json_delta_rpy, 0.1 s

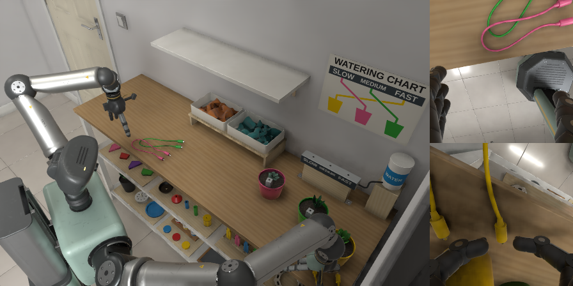R 635 -471 24, 14 15 -98, -72 69 0, 26, tips 0 -24 129, 23 102 129, 0 21 130, -23 102 130. L 327 453 168, 0 0 -100, 0 -100 0, 126, tips 0 76 145, 23 -74 147, 0 -74 147, -23 -74 147. Base. Camera 86 -764 1107, 38 63 -68, 85 -53 -3

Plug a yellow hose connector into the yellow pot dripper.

{"right": {"position": {"x": 0.3, "y": 0.4, "z": -4.9}, "rotation": {"roll": -0.2, "pitch": 0.2, "yaw": 0.0}, "grip": 0.20, "middle": {"middle_x": 0.0, "middle_y": -0.9, "middle_z": 0.7}}}
